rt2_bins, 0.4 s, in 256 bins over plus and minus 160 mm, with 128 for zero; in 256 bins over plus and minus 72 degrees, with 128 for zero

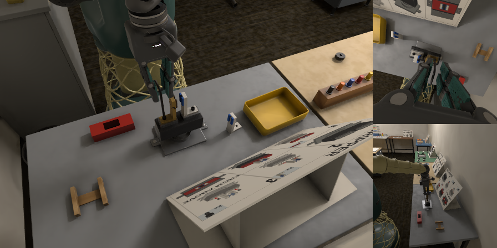R 682 -28 197, 9 1 -100, 9 -100 0, 20. Camera 1069 -88 601, -55 17 -81, 30 96 0

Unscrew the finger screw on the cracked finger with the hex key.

0 128 128 125 127 128 128 216
